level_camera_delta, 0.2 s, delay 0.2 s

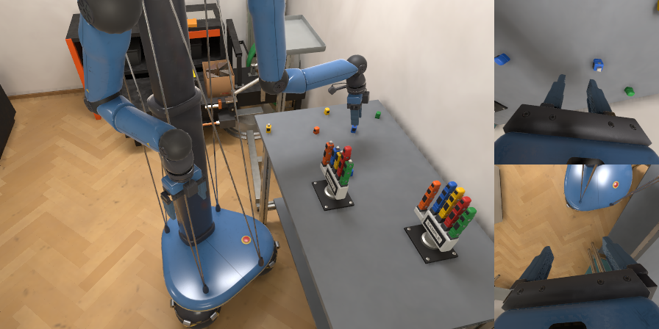R -163 781 604, 0 100 0, 73 0 68, 94. L 436 862 1092, 21 97 -10, 40 1 91, 42. Base. Camera 1770, 1 72 70, 100 -1 0

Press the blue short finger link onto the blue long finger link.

R500500500 L520529545502486502500
